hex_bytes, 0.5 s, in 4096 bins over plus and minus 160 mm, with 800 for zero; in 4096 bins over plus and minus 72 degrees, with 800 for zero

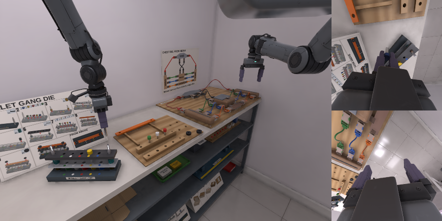R 501 232 962, 0 100 0, 100 0 -8, 94. L -266 315 594, 0 100 0, 42 0 -91, 17. Base. Camera 490, -1 40 92, 100 2 0

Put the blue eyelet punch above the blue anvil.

8008008008008008000006C2AD08288007FF9B3FFA800800800
